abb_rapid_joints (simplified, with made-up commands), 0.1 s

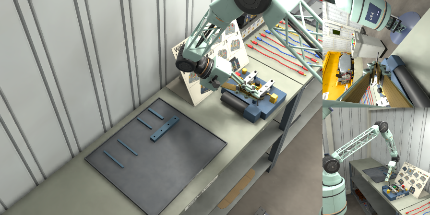R joints -4 56 98 -26 82 -104, 601 -108 919, -70 -49 -52, 41 32 -86, 4. Torso joints 146. Base. Camera 122 929 2099, 46 -46 -76, -73 -69 -3
MoveAbsJ [-4.2,56.2,98.1,-26.3,81.6,-104.4], v10, fine, tool0;
g_MoveTo 3.8;
Set_torso [146.2];
Set_base [0.0,0.0,0.0];

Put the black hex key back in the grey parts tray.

MoveAbsJ [-4.1,52.4,99.0,-22.3,74.5,-104.0], v200, fine, tool0;
g_MoveTo 0.0;
Set_base [0.1,0.0,0.0];
